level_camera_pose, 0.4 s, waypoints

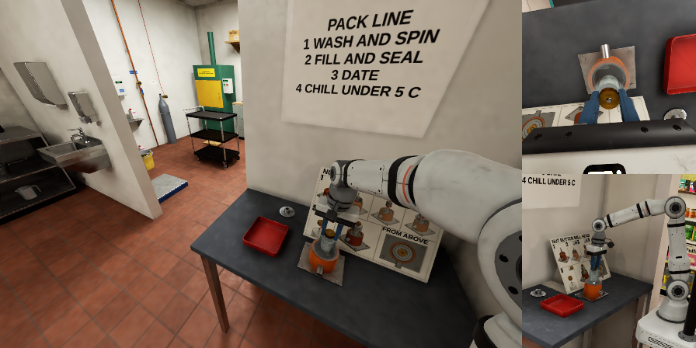R 223 452 389, 0 100 0, -86 0 50, 29. Base. Camera 609, 0 51 86, 100 0 0
R556613347500600500414500550029 B500500500

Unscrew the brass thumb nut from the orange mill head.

R556613347500600500414500551045
